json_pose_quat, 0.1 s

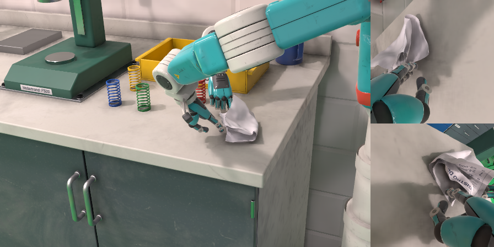R 356 -18 850, 7 -11 -99, -53 84 -13, 0, tips 21 55 58, 16 92 67, 3 27 42, -7 24 39, -14 25 36. L 368 143 872, 37 1 -93, 58 77 24, 33, tips 21 -55 58, 18 -94 64, 3 -101 67, -6 -25 39, -16 -24 36. Camera 6 912 1324, 39 -80 -45, -91 -42 -4
{"right": {"position": [0.356, -0.018, 0.850], "rotation": [0.018, -0.277, 0.958, -0.064], "gripper": 0.000, "thumb": [0.021, 0.055, 0.058], "index": [0.016, 0.092, 0.067], "middle": [0.003, 0.027, 0.042], "ring": [-0.007, 0.024, 0.039], "little": [-0.014, 0.025, 0.036]}, "left": {"position": [0.368, 0.143, 0.872], "rotation": [0.174, 0.329, 0.926, 0.068], "gripper": 0.033, "thumb": [0.021, -0.055, 0.058], "index": [0.018, -0.094, 0.064], "middle": [0.003, -0.101, 0.067], "ring": [-0.006, -0.025, 0.039], "little": [-0.016, -0.024, 0.036]}}

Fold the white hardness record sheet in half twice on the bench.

{"right": {"position": [0.356, -0.019, 0.847], "rotation": [0.021, -0.276, 0.958, -0.073], "thumb": [0.020, 0.054, 0.057], "index": [0.016, 0.076, 0.078], "ring": [-0.006, 0.024, 0.039], "little": [-0.014, 0.024, 0.036]}, "left": {"thumb": [0.020, -0.055, 0.058], "middle": [0.003, -0.102, 0.068], "little": [-0.016, -0.024, 0.037]}}
